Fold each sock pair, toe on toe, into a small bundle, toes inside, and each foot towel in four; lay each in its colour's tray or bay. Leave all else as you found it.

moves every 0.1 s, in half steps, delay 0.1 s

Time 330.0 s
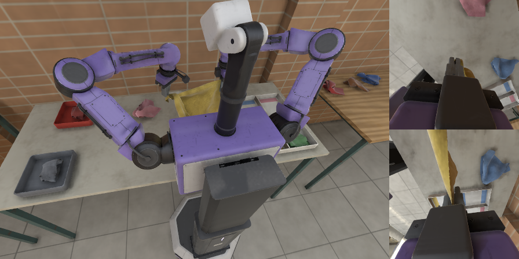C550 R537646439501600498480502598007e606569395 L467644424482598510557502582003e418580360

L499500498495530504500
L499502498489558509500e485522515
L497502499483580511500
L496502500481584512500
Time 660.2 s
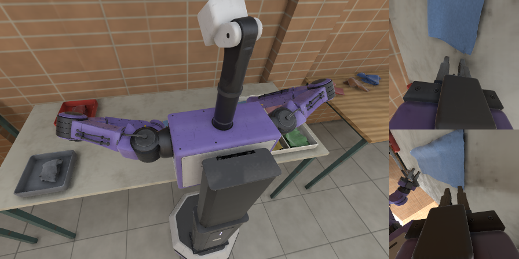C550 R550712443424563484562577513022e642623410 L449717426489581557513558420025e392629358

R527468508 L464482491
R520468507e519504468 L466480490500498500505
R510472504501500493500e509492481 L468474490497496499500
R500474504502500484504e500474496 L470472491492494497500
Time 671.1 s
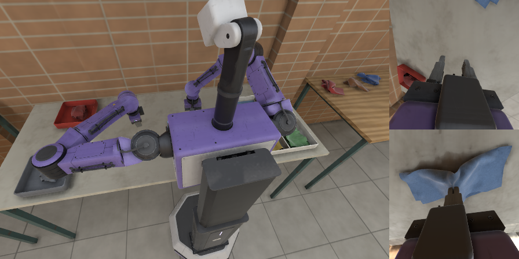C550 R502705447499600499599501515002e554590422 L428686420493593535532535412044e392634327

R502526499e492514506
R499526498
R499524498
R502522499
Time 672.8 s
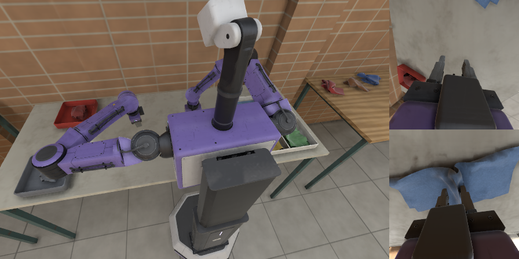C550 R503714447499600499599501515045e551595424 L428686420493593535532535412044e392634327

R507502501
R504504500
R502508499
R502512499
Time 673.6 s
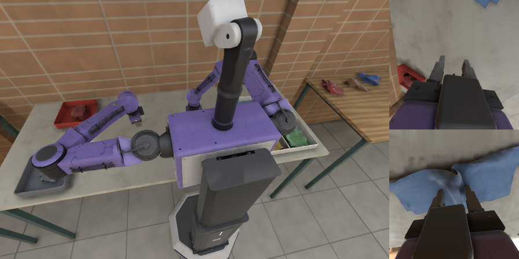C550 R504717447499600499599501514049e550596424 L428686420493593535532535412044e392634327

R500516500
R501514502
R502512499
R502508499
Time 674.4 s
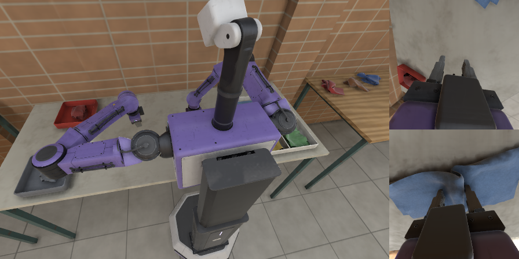C550 R504721447500600499599501514051e549599425 L428686420493593535532535412044e392634327

hold
hold
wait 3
R501502502501500502507
hold
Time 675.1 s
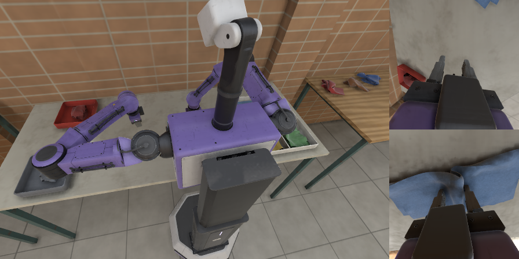C550 R504721447500600499599501514050e549600425 L428686420493593535532535412044e392634327

R501502502500500500506
R500500500
R499500498500500500506
R501500497
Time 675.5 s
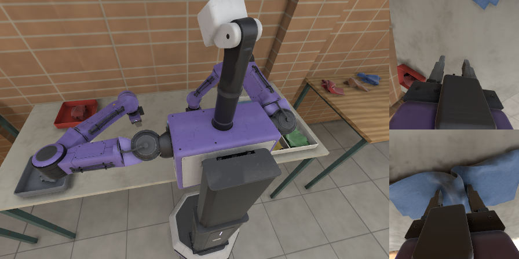C550 R504721448499600499599501514066e549600425 L428686420493593535532535412044e392634327

R501500497500500500506
hold
R500500500500500500507
hold
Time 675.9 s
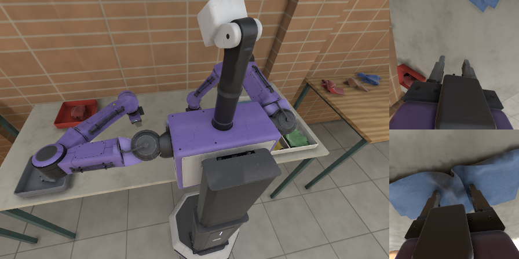C550 R504721447499600499599501514079e549599425 L428686420493593535532535412044e392634327

R499502498500500500506
R500502500
R500502500500500500506
hold
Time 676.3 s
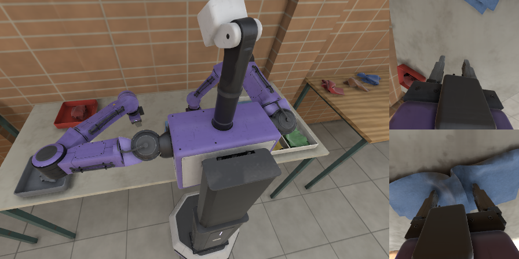C550 R504721447499600499599501514091e549599425 L428686420493593535532535412044e392634327

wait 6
L516508507496502500500
L533516512491504499500
L549522519487506499500
L557524522487506499503
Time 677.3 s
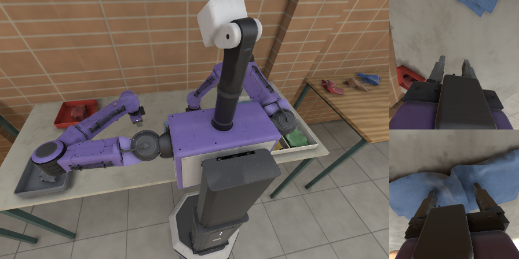C550 R504721447499600499599501514091e549600425 L430687420493594533532533411044e391632330

L563526526488506498500
L566530529488506498497e510450604
L570534529488508498500e519458609
L573534531488508496500e528464610
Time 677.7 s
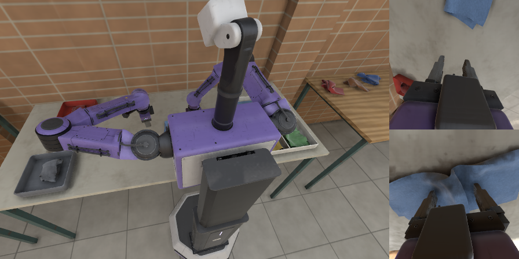C550 R504721447499600499599501514091e549599425 L440692425495597526529526408043e391621347

L573536531488508496500e536472608
L572536533488506496500e541480604
R498500501 L569538532488506498500e546490600
R499500503 L569540530488506498503e547498593
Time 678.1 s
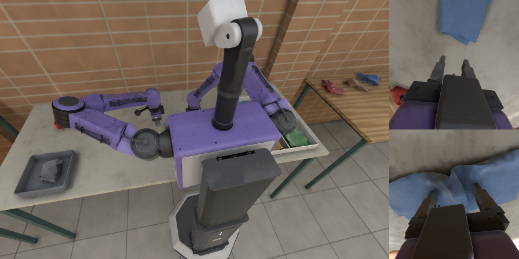C550 R504721447499600499599501514091e549599425 L453699430497598518525518405042e396616367

L565540527488506498500e548506584
L562538524488506496495
R502500499 L556534520488506496500
L550532516488506498500
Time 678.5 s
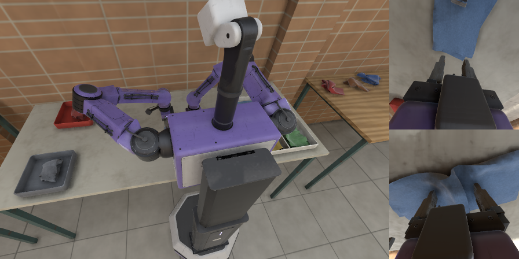C550 R504721447499600499599501514091e549600425 L466706436498600509521509403040e407616385

L539530510488508498500
L527530508488506498500
R500498500498500505500 L518530506
R499498498497500510500 L512530504497502499500
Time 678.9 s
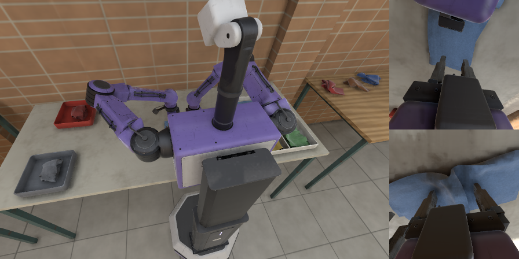C550 R504721447499600499599501514091e549599425 L472712438499600502517502402040e413619392

R500496500496500512500 L510530503
R501494497497500514500 L509528501e506520508
R501494497497500514500 L509528501
R499492498497500514500 L507524501
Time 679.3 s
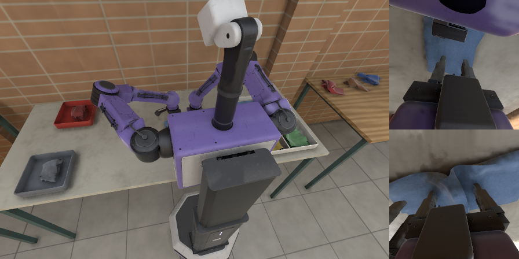C550 R504721447493600497599508514091e553599427 L474717438500600501516501401040e414621394

R500494500497500514500 L504522500
R503492501497500514500 L502518499
R502492499497500514500 L502514499
R502492499497500514500 L503510501
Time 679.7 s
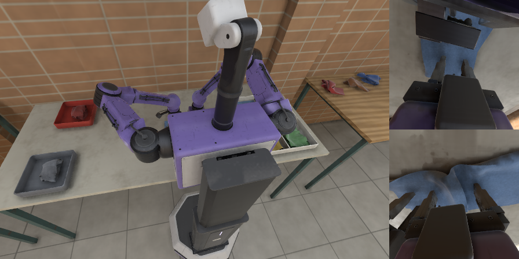C550 R504719447483599496597517514091e559598430 L475721438500600501517501401040e415624395

R500494500498500516500
R502498499497500514500 L501504502
R502500499497500510500
L500502500
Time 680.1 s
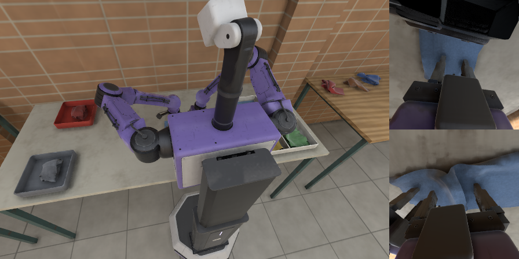C550 R504718447475597494596526514091e565598432 L475722438500600501517501401040e416624396

hold
hold
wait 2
R502504499 L500502500
R502506499
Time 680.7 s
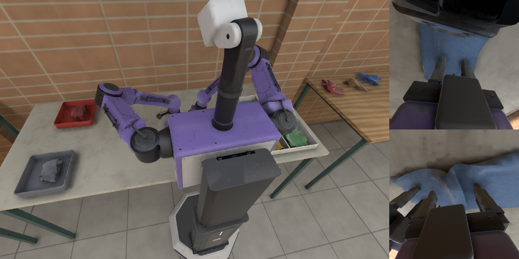C550 R504718447474596494595527514091e566599432 L475722438500600501517501401040e416624396

hold
R503506501 L498502501
R504506500
R507506501 L496502500
R509506501 L493502499
R512506502 L490502497
R512506502 L488502496
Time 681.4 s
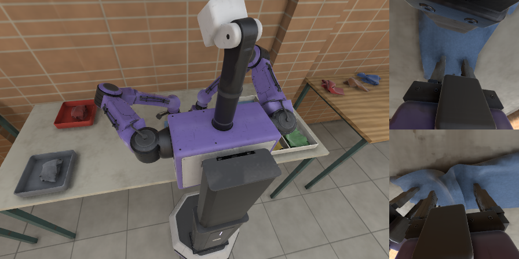C550 R505718447474596494595527514091e566598432 L474722438500600501517501401040e415624396

R512506504 L486502497
R514506503 L487502499
R516506502 L487502499
R516506502 L487502499
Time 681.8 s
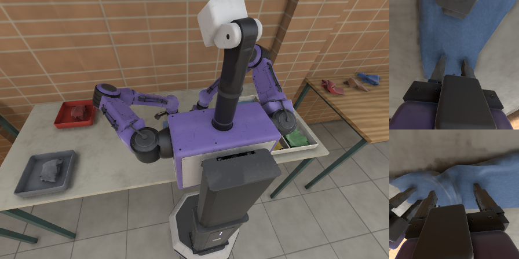C550 R507718448474596494595526514091e568598432 L472722437500600501517501401040e414624394

R516506502 L487500499
R513506501 L487500499
R512506502 L487500499500500500500e487506488
R510506503 L491502499
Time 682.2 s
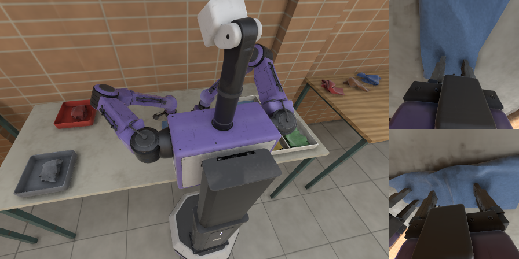C550 R510718448474596494595527514091e569598432 L470722437500600501517501401040e412624392

R509506501 L493502499
R507506501
hold
hold
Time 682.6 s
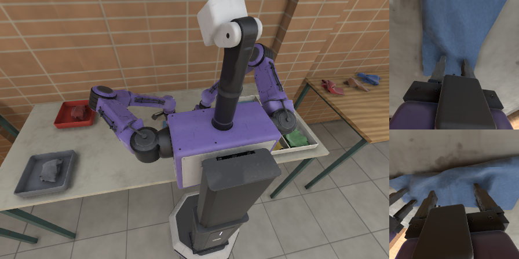C550 R511718448474596494595527514090e570597433 L468722437500600501517501401040e411625392

hold
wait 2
R503500501498500501503 L501496502
R502492499498500501497 L498490501
R502486499e517494499 L498482501
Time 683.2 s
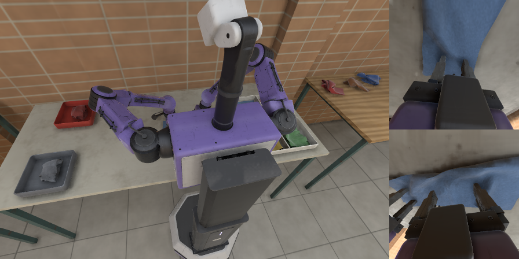C550 R511718448474596494595526514093e571597433 L468722437500600501517501401040e411624391

R500478500501500502496 L497478499
R499478498 L498474496
R499482498500500500494 L496474495
R497486497500500496500 L491472495504498500500
